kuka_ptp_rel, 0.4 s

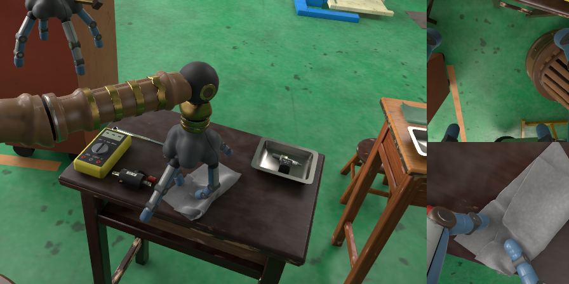R joints -20 18 30 76 -10 -91 70, 662 -267 769, 1 -2 -100, 18 -98 2, 39, tips 0 -31 178, 146 0 157, 0 28 179, -144 0 159. L joints -8 9 6 106 -1 -115 92, 588 216 920, 0 0 -100, 0 -100 0, 195, tips 0 110 179, 110 0 179, 0 -110 179, -110 0 179. Torso joints 523. Camera 212 -771 1460, 55 55 -63, 76 -65 10

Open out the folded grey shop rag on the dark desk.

R: PTP_REL {A1 0.80, A2 0.44, A3 0.22, A4 -0.57, A5 -0.08, A6 0.11, A7 -0.90}
R: GRIP(77.8)
R: SET_thumb({thumb_x 0.0, thumb_y -18.3, thumb_z -0.5})
R: SET_middle({middle_x 0.0, middle_y 15.8, middle_z -0.2})
